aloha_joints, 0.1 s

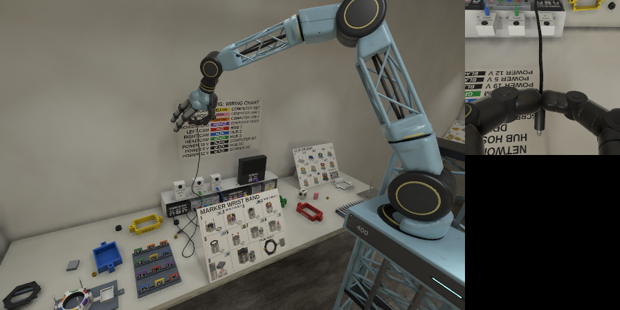R joints 75 28 26 88 -32 45 -35, 466 -707 1371, 9 -44 -89, 99 0 10, 0, tips 0 -13 158, 30 95 176, 0 7 160, -30 95 176. Torso joints 692. Base. Camera 785 222 1636, -44 -81 -39, -89 46 5
[1.309, 0.485, 0.445, 1.529, -0.551, 0.794, -0.615, 0.00, 0.000, -0.013, 0.158, 0.030, 0.095, 0.176, 0.000, 0.007, 0.160, -0.030, 0.095, 0.176, 0.692, 0.000, 0.000, 0.000]

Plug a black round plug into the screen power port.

[1.354, 0.464, 0.428, 1.640, -0.550, 0.696, -0.627, 0.00, 0.000, -0.006, 0.154, 0.030, 0.095, 0.176, 0.000, -0.005, 0.153, -0.030, 0.095, 0.176, 0.692, 0.000, 0.000, 0.000]
